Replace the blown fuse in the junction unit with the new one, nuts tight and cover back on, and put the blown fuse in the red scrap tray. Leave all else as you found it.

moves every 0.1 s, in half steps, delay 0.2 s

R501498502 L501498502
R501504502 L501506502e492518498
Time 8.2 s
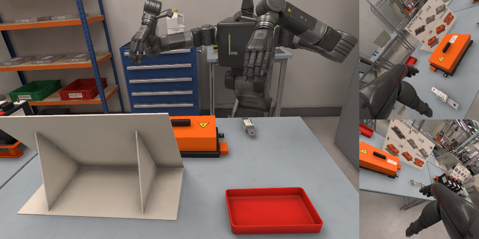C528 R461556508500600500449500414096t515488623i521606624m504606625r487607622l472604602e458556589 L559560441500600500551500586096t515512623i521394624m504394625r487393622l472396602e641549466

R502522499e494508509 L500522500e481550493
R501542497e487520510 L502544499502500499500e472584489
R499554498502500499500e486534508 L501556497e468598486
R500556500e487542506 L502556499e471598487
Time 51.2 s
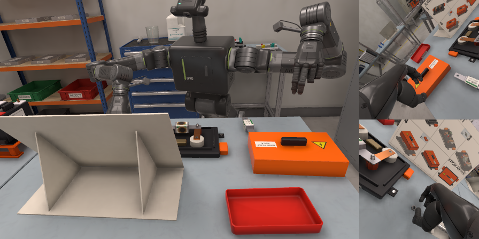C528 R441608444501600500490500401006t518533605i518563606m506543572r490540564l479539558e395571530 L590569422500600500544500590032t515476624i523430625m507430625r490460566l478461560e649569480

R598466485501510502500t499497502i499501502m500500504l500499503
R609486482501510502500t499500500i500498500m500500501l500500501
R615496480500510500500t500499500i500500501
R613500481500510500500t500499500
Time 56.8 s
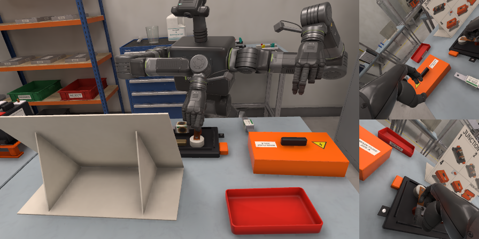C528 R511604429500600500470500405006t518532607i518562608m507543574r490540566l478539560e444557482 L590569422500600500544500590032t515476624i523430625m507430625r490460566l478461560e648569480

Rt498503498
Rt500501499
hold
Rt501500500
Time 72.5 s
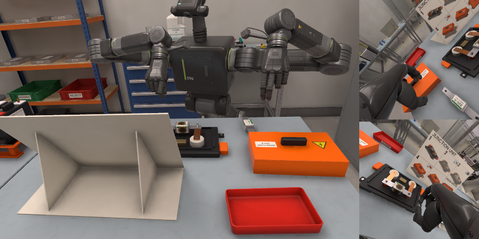C528 R478581454501600500480500402002t518535606i518558608m507545562r490543556l478542551e410545509 L564573425501600500535499594048t515484624i523422625m507422625r490460566l478461560e640560465

R402484573500508500500 L379516515498486501500e395444418
R404486571502508499500 L380516516500488500500
R405486570503508500500 L380516516500488500500
R405484570501508502500t500506498i502493497 L380518516500486500500
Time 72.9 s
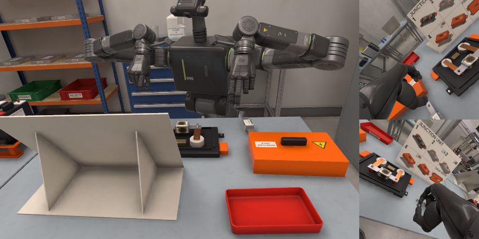C528 R462578466500600499476499403002t518535606i518558608m507545562r490543556l478542551e397547529 L543576427500600500527500596048t515484624i523422625m507422625r490460566l478461560e623550448

R405484573501508502500 L381516514498486501500
R406486572500508500500 L384520514498486501500e365474465
R406486572500508500500 L384526514498486501500e369476478
R407484569500508500500 L404532514498488501500e390474492
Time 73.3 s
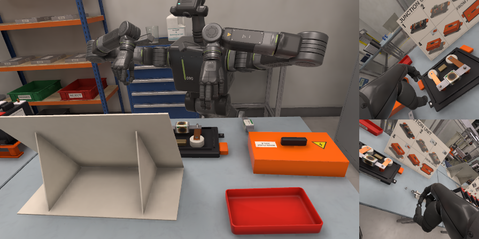C528 R441575481500600500470500405002t517535606i520558608m507545562r490543556l478542551e391553554 L516580430501600500517500598048t515484624i523422625m507422625r490460566l478461560e597543435

R407484569501508502500 L437540509e430488497
R408482568501508502500 L471534504e469498498
R410484569501508502500 L493520500501500502500e489504498
R410484569500508500500
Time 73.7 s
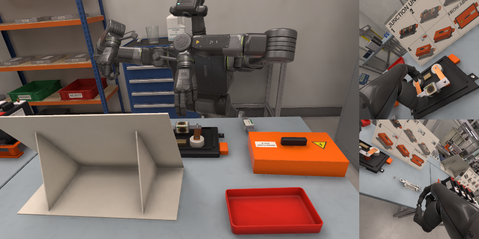C528 R422573495501600499465500406002t517535606i520558608m507545562r490543556l478542551e392559578 L497587433501600499510500600048t515484624i523422625m507422625r490460566l478461560e575538433

R408484571500508500500
R411484568500508500500
R420486559501508502500
R442490543
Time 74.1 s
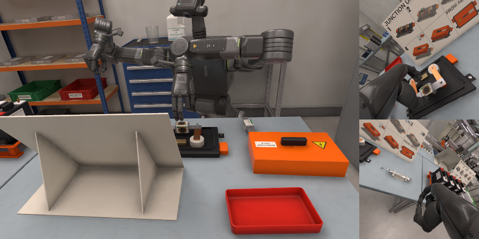C528 R404570509501600499460500408002t517535606i520558608m507545562r490543556l478542551e399565596 L496589433500600500510500600048t515484624i523422625m507422625r490460566l478461560e573539433

R471494521
R495496506
hold
hold
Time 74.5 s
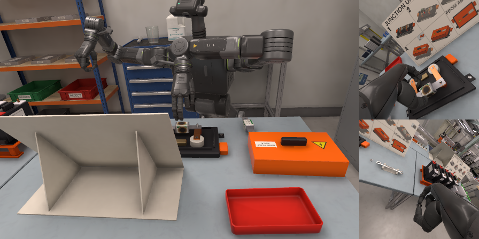C528 R391569518501600500457500410002t517535606i520558608m507545562r490543556l478542551e402567602 L496589433500600500510500600048t515484624i523422625m507422625r490460566l478461560e574539433

hold
hold
R506496498t502506497i500494496 L504500499
hold
hold
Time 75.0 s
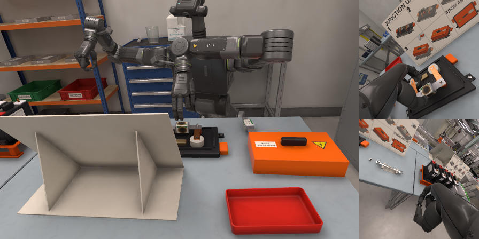C528 R391569518500600500457500410002t517535606i520558608m507545562r490543556l478542551e402567602 L496589433500600500510500600048t515484624i523422625m507422625r490460566l478461560e574539433

hold
R504498502 L504516499t500499500i500501500m500501500
L506534498t500497500i500503500m500503500
R503498500 L506548498t500495500i500502500m500502500
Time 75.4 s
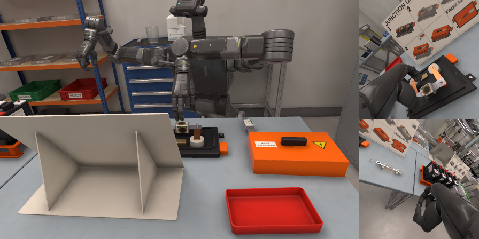C528 R392568518500600500457500410002t518535606i519558607m507545562r490543556l478542551e402567602 L496590432500600500510500600048t515484624i523422625m507422625r490460566l478461560e574539433

L506544498t501488499i500505500m500505499r500500498l501499498
L504540499t500498500i500501500m500502500r500501500l501500500
L503532500t500503500m499500500r500500501
L501518502t500506500m500498500r500500501l500500501
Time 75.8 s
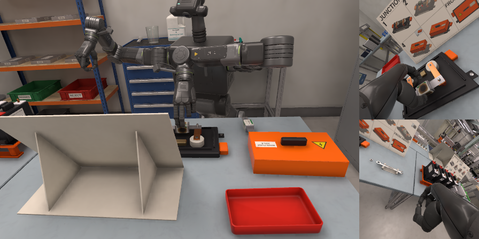C528 R392569518500600500457500410002t518535606i519558607m507545562r490543556l478542551e402567602 L497598432500600500510500600039t515478624i523425625m507425625r490460566l479461559e574543431

Lm500499500
L503498500t500501500
Lt500497500i500502500m500502500
Lt500495500i500505500m500505500
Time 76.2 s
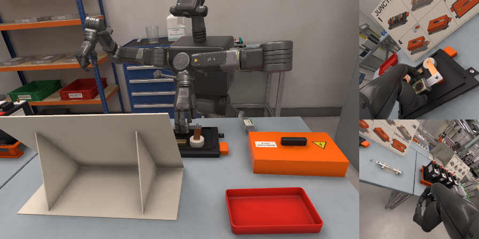C528 R392569518500600500457500410002t518535606i519558607m507545562r490543556l478542551e402567602 L497602432500600500510500600041t515481624i523425625m506425625r490460566l479461560e574546430

hold
Lt500496500i500504500m500504500
Lt500497500i500504500m500504500
Lt500497500i500504500m500504500
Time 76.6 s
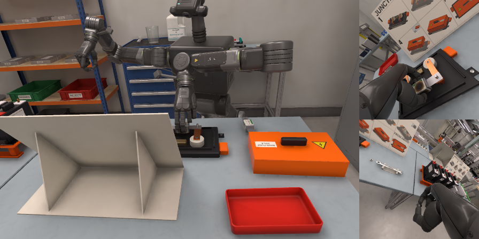C528 R392569518500600500457500410002t518535606i519558607m507545562r490543556l478542551e402567602 L497602432500600500510500600033t515477624i523430625m506429625r490460566l479461560e574546430

Lt500501500i501500500m500499500
Lt500492498i500503499m500503499r500500499l500500499
Lt501483496i499507498m500507497r500500497l500500497
Lt502477493i498510497m499510496l501500497
Lt502479494i498510497r500500497
L502488499t502479494i499511497m499511497r500500497l501499497
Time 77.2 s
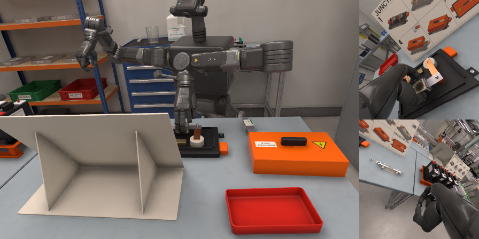C528 R392569518500600500457500410002t518535606i519558607m507545562r490543556l478542551e402567602 L497602432500600500510500600027t515474624i524432625m506432625r490460564l479461558e574546430

L503480500
L503472500r500500497l500500498
L503470500m500510496r500499497l500500498
L502458499e499474508
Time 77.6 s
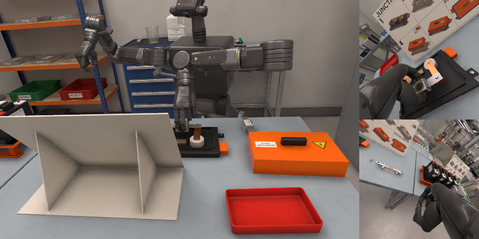C528 R392569518500600500457500410002t518535606i519558607m507545562r490543556l478542551e402567602 L497600432500600500510500600027t515474624i524432625m506432625r490460561l479460555e574545431

L503446500e501470512
L501440502r500499498l500499498e503468510
Re498504497 L501446502e502474509
L503466500
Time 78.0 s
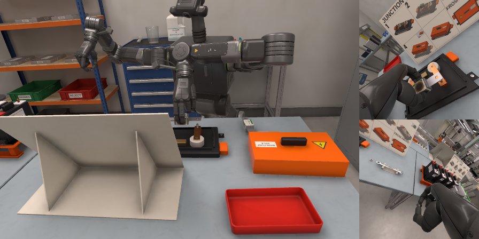C528 R392569518500600500457500410002t518535606i519558607m507545562r490543556l478542551e402567602 L497592432500600500510500600027t515474624i524433625m506433625r490459558l479460553e574541432

L503488500r499499499l500499499
hold
hold
hold
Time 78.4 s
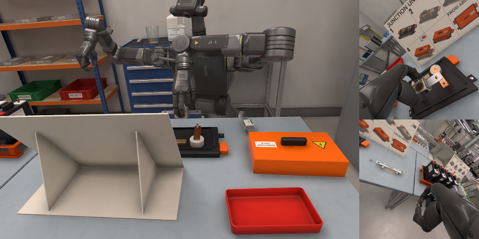C528 R392569518500600500457500410002t518535606i519558607m507545562r490543556l478542551e402567602 L497587432500600500510500600027t515474624i524433625m506433625r490458556l478459551e575538433

L520498473500498500500
L538498440
L555498412
L560498403498498501500
L562496399e568518507
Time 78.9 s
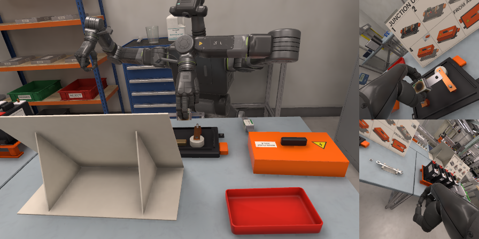C528 R391569518500600500457500410002t518535606i519558607m507545562r490543556l478542551e402567602 L501587425500600500509500600027t515474624i524433625m506433625r490458556l478458551e579539433

L561496400498498501500e557514510
L561496400
L561498400500496500500
L561496398
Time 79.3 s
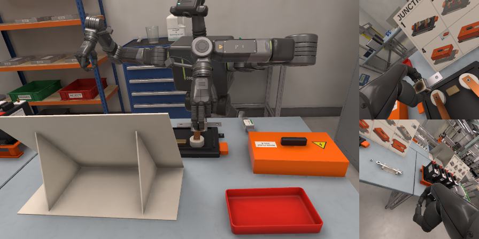C528 R392569518500600500457500410002t518535606i519558607m507545562r490543556l478542551e402567602 L512586405500600500508500600027t515474624i524433625m506433625r490458556l478458551e592543434

L561498400498496501500
L562498399e524514505
L561496400498498501500e515510504
L561496400498498501500e506504501
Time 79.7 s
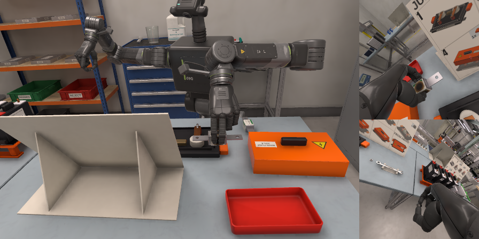C528 R392569518500600500457500410002t518535606i519558607m507545562r490543556l478542551e402568602 L523587385500600500505500600027t515474624i524433625m506433625r490458556l478458551e599547435

L559498402
L561498400498498501500
L559500402498496501500
L554516408
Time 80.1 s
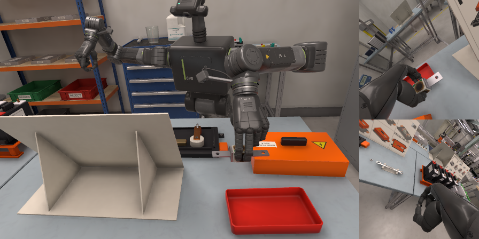C528 R392569518500600500457500410002t518535606i519558607m507545562r490543556l478542551e402567602 L534587367500600500505500600027t515474624i524433625m506433625r490458556l478458551e601549435

L548534420
L531550447
L515552476
L502534496
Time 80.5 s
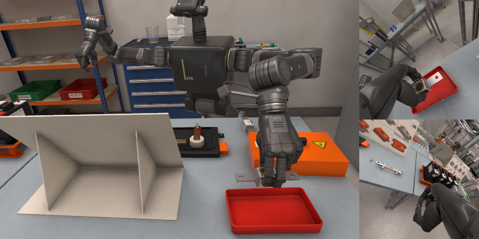C528 R392569518500600500457500410002t518535606i519558607m507545562r490543556l478542551e402567602 L544590349499600500503500600027t515474624i524433625m506433625r490458556l478458551e597553433

hold
hold
hold
hold
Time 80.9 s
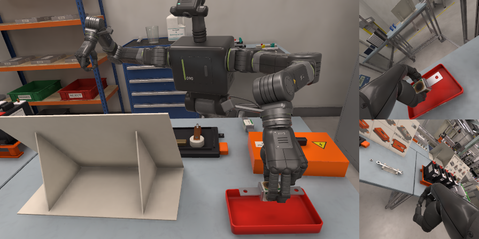C528 R392568518500600500457500410002t518535606i519558607m507545562r490543556l478542551e402567602 L546597345499600500503500600027t515474624i524433625m506433625r490458556l478458551e596556432

hold
hold
L500498503
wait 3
L502516499e496498498
L502536493e496508498
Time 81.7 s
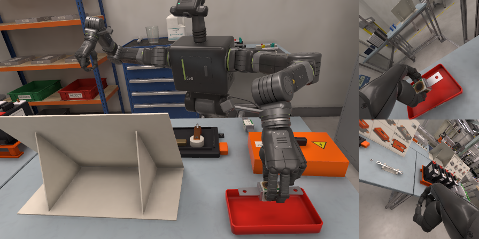C528 R392568518500600500457500410002t518535606i519558607m507545562r490543556l478542551e402567602 L546598346499600499503501600027t515474624i524433625m506433625r490458556l478458551e596556432

L504550495
L503546498
L503532500
L501522502t501484495i499508498m500507497r500499500
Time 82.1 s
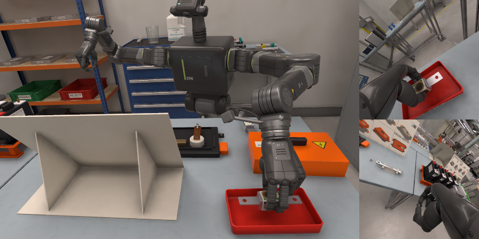C528 R392569518500600500457500410002t518535606i519558607m507545562r490543556l478542551e402567602 L546605345499600500503500600027t515474624i524433625m506433625r490458556l478458551e596558432

L501510502t500494499i499503499m500503499r500499500
Lt500501500i500499500m500499500r500501500
L501498502t500501500i500499500m500499500r500501500
Lt500501500i500498500m500498500
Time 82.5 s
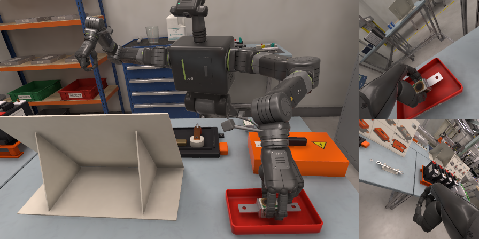C528 R392568518500600500457500410002t518535606i519558607m507545562r490543556l478542551e402567602 L546610344499600499503501600028t515475624i524432625m506432625r490457556l478458551e596560432

Lt500502500i500498500m500498500
Lt500506500i500494500m500494500r500500501l500501501
Lt500507500i500494500m500493500r500502503l501503503
Li500495500r500501506l500501504
Ll500501503
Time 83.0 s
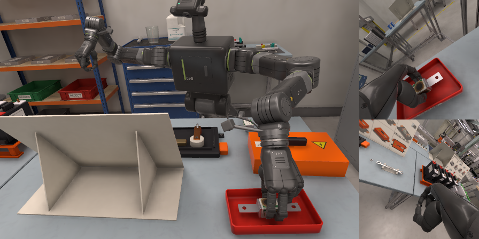C528 R392568518500600500457500410002t518535606i519558607m507545562r490543556l478542551e402567602 L546610344499600499503501600035t515479624i524428625m506428625r490458556l478459551e596560432

Lr500500503l501500505
Lr500500502
Lr500500502l501500504
Lr500500502l500500502
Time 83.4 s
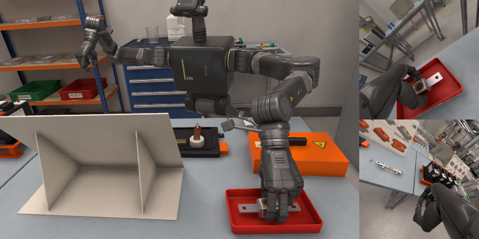C528 R392569518500600500457500410002t518535606i519558607m507545562r490543556l478542551e402567602 L546610344499600499503501600045t515484624i524423625m506423625r490459562l478461556e596560432

Lr500500502
hold
L501482502r500500501
L501452502
L501420502
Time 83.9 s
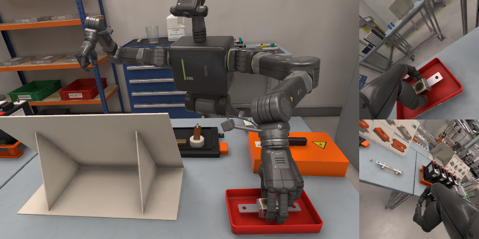C528 R392569518500600500457500410002t518535606i519558607m507545562r490543556l478542551e402567602 L546610344499600500503500600046t515484624i524423625m506423625r490459565l479461560e596560432

L501400502
L501400502e483454500
L501414502
L501440502
